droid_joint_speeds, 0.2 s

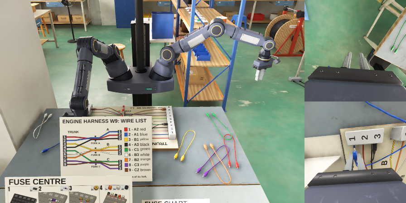R joints 1 61 -17 68 -7 49 86, 591 -281 60, 0 -1 -100, -100 0 0, 12. L joints 62 37 -19 49 7 76 -54, 231 759 233, 0 0 -100, 37 -93 0, 23. Torso joints 589. Base. Camera 1552 61 878, -85 1 -52, 2 100 0

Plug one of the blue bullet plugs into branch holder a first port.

[0.05, 0.10, 0.00, -0.04, 0.01, -0.07, -0.02, 1.00, 0.00, 0.00, 0.00, 0.00, 0.00, 0.00, 0.00, 0.79, 0.000, 0.000, 0.000, 0.00]
